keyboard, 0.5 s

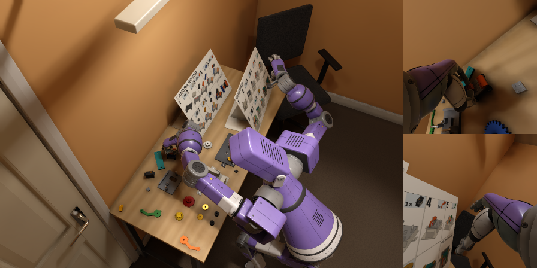R 365 1256 1330, -7 77 64, -8 -64 76, 96, tips 15 -12 123, 21 106 124, 4 106 125, -13 107 122. L -186 1467 912, -5 95 -32, 99 0 -15, 4, tips 18 -33 106, 18 -59 108, 6 -45 63, -10 -43 56. Base. Camera 1495, -1 82 58, 100 2 0

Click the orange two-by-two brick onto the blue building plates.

L> f3 s1 x4
